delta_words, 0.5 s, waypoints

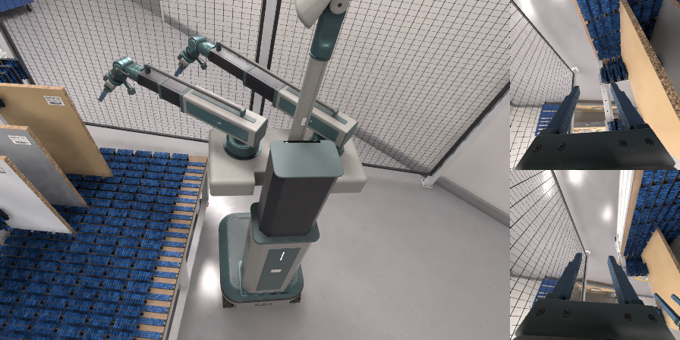R -284 1060 1397, -47 87 15, -34 -2 -94, 50. L -577 1047 1191, -55 81 18, -33 -1 -95, 60. Camera 2076, 8 79 61, 99 -10 0

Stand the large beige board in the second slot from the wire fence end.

R left 91 up 14 near 117 tipaway 2 ccw 13 tipleft 6 L left 43 up 19 near 140 tipaway 2 ccw 13 tipleft 7
